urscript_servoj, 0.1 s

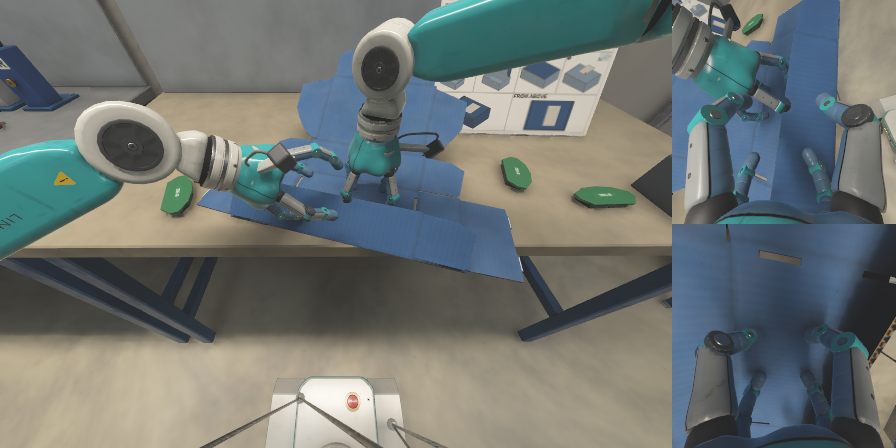R joints 68 19 -84 71 74 -71 -61, 463 -60 815, 1 0 -100, -61 79 0, 63, tips 0 -40 124, 37 0 123, 0 37 123, -39 0 123. L joints 19 27 -41 105 -128 48 -113, 415 29 870, 32 -75 -58, -92 -39 0, 91, tips 0 52 124, 52 0 123, 0 -52 124, -40 0 122. Torso joints 516. Base. Head 0 50. Camera 151 0 1106, 64 0 -77, 0 -100 0
servoj([1.1852, 0.3397, -1.4677, 1.2337, 1.2851, -1.2406, -1.0667]) # right
rq_move(127) # right
set_thumb([0.000, -0.040, 0.124]) # right
set_index([0.037, 0.000, 0.123]) # right
set_middle([0.000, 0.037, 0.123]) # right
set_ring([-0.039, 0.000, 0.123]) # right
servoj([0.3323, 0.4644, -0.7142, 1.8372, -2.2427, 0.8364, -1.9782]) # left
rq_move(72) # left
set_thumb([0.000, 0.052, 0.124]) # left
set_index([0.052, 0.000, 0.123]) # left
set_middle([0.000, -0.052, 0.124]) # left
set_ring([-0.040, 0.000, 0.122]) # left
set_torso([0.516])
set_base([0.000, 0.000, 0.0000])
set_head([0.0005, 0.8740])

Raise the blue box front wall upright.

servoj([1.1789, 0.3346, -1.4737, 1.2250, 1.2800, -1.2339, -1.0698]) # right
rq_move(117) # right
set_thumb([0.000, -0.039, 0.124]) # right
set_index([0.039, 0.000, 0.124]) # right
set_middle([0.000, 0.042, 0.124]) # right
servoj([0.3357, 0.4572, -0.7196, 1.8099, -2.2319, 0.8161, -2.0001]) # left
set_ring([-0.065, 0.000, 0.123]) # left
